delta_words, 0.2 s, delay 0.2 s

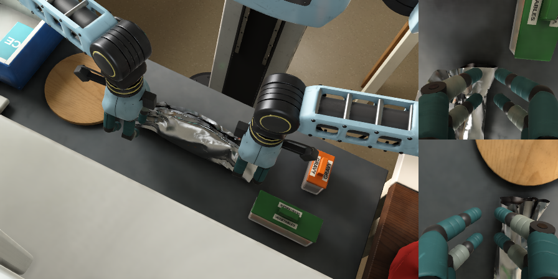R -71 763 401, 0 100 0, 35 0 94, 14, tips 19 -16 131, 19 15 131, -19 15 131, -19 -15 131. L 160 763 325, 0 100 0, -35 0 -93, 14, tips 18 15 131, 19 -15 131, -19 -15 131, -19 15 131. Base. Camera 834, 9 90 43, 99 -11 0

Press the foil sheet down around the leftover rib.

R right 8 down 16 away 15 tipaway 0 open 1t500500500i500501500m500501500r500499500 L right 2 down 15 away 13 tipaway 0t500500500i500501499m500501500r500500500 B500500500
